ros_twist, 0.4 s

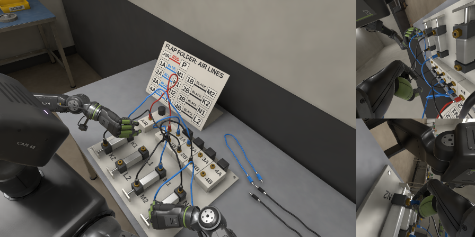R 248 -123 68, 34 69 -64, -87 49 6, 0, tips 7 37 122, 16 57 125, 7 45 63, -10 43 56, -22 42 51. L 394 102 190, 81 -47 -34, 50 86 1, 11, tips 15 -28 124, 15 -66 125, 6 -43 74, -10 -40 66, -21 -39 60. Base. Camera 15 -342 826, 58 40 -71, 61 -79 6

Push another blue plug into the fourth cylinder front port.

right_twist: {linear: {x: 0.002, y: -0.001, z: -0.011}, angular: {x: 0.03, y: 0.07, z: 0.00}}
right_gripper: {position: 0.000}
right_thumb: {thumb_x: 0.000, thumb_y: 0.000, thumb_z: 0.000}
right_index: {index_x: 0.000, index_y: 0.000, index_z: 0.000}
right_middle: {middle_x: 0.000, middle_y: 0.000, middle_z: 0.000}
right_ring: {ring_x: 0.000, ring_y: 0.000, ring_z: 0.000}
right_little: {little_x: 0.000, little_y: 0.000, little_z: 0.000}
left_twist: {linear: {x: -0.001, y: 0.000, z: 0.000}, angular: {x: 0.00, y: 0.00, z: 0.00}}
left_gripper: {position: 0.011}
left_thumb: {thumb_x: 0.000, thumb_y: 0.000, thumb_z: 0.000}
left_index: {index_x: 0.000, index_y: 0.000, index_z: 0.000}
left_middle: {middle_x: 0.000, middle_y: 0.000, middle_z: 0.000}
left_ring: {ring_x: 0.000, ring_y: 0.000, ring_z: 0.000}
left_little: {little_x: 0.000, little_y: 0.000, little_z: 0.000}
cmd_vel: {linear: {x: 0.000, y: 0.000}, angular: {z: 0.000}}
